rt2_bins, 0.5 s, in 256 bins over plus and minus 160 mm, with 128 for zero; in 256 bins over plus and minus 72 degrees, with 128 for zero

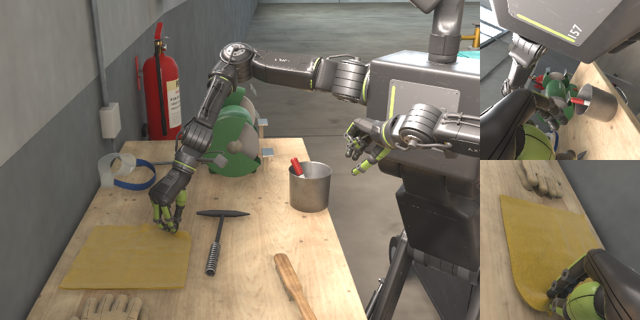R 515 -398 27, 1 0 -100, 100 1 1, 0, tips 14 38 126, 24 49 125, 6 54 126, -10 40 58, -21 40 53. L 270 -57 217, 11 -55 -82, 70 64 -33, 34, tips 16 -22 125, 24 -71 126, 6 -71 125, -10 -40 66, -22 -39 60. Camera 1171 486 648, -66 -65 -38, -70 71 -2

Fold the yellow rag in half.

0 195 137 149 127 128 153 255 128 128 128 128 128 128 128 128 128 127 129 128 128 129 127 128 128 128 128 128 128 164 128 128 128 128 128 128 128 128 128 128 128 128 128 128 128
